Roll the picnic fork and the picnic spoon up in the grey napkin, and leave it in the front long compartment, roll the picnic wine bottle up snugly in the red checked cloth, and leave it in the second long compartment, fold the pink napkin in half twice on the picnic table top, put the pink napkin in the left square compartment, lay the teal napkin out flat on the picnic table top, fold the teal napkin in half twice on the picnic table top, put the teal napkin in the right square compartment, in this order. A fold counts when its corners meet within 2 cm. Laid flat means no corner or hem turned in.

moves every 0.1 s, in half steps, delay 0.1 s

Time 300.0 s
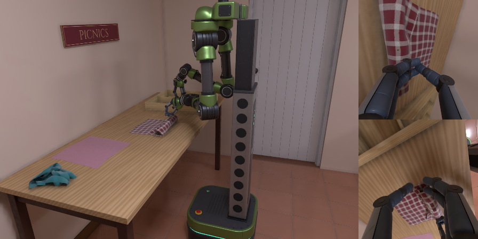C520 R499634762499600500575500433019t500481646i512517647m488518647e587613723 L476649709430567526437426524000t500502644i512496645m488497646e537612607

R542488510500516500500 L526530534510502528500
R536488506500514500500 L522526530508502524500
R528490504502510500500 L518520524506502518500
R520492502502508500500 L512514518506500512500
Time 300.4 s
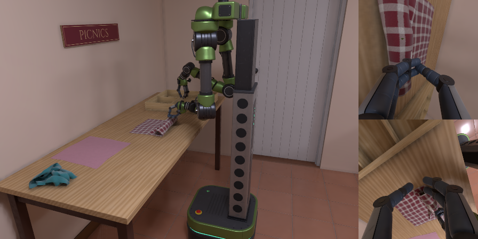C520 R505632764499600500568500427019t500481646i512517647m488518647e591612721 L480654715421554530450416519000t500502644i512496645m488497646e536613613

R512496502 L508510510504500508500
hold
hold
hold
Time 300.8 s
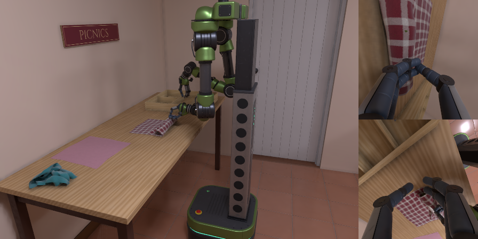C520 R507631764499600500566501425019t500481646i512517647m488518647e592612720 L481655717419549531454413517000t500502644i512496645m488497646e535613616

hold
hold
hold
L500500498
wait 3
L500502498
L502504498
L502506498
L502506500
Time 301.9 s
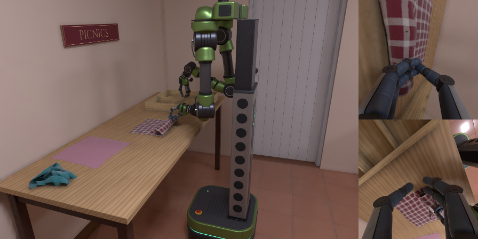C520 R507631764499600500566501425019t500481646i512517647m488518647e592612720 L481656717419549531454413517000t500502644i512496645m488497646e535613616

L502506500
hold
L502504498
L502504498
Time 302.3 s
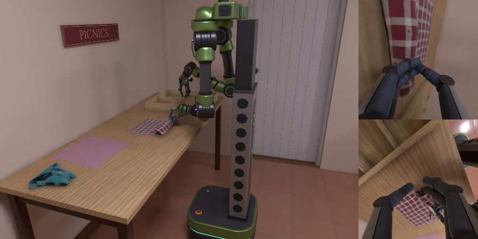C520 R507631764499600500566501425019t500481646i512517647m488518647e592612720 L481657717419549531454413517000t500502644i512496645m488497646e535613616

L502506498
L502506498
L502506500
hold
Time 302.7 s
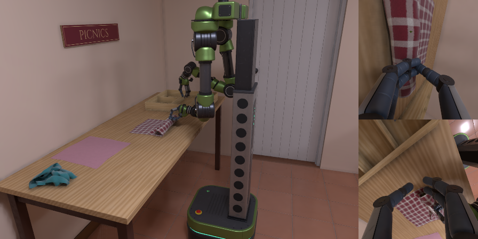C520 R507631764499600500566501425019t500481646i512517647m488518647e592612720 L481658717419549531454413517000t500502644i512496645m488497646e535613617

L502504500
hold
hold
hold
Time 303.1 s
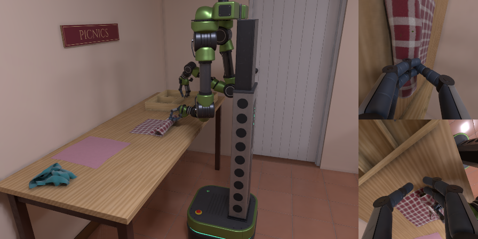C520 R507631764499600500566501425019t500481646i512517647m488518647e592612720 L481659717419549531454413517000t500502644i512496645m488497646e535613617

L500500498
L500502498
L500504498
L500504498
L500506500
L500498498
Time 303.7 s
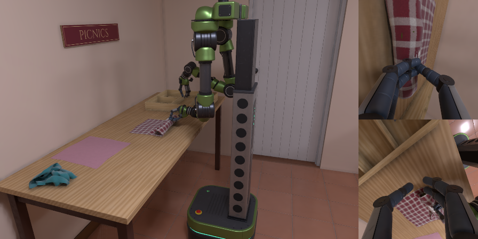C520 R507631764499600500566501425019t500481646i512517647m488518647e592612720 L481659717419549531454413517000t500502644i512497645m488498645e535613617

L500498500
hold
hold
hold
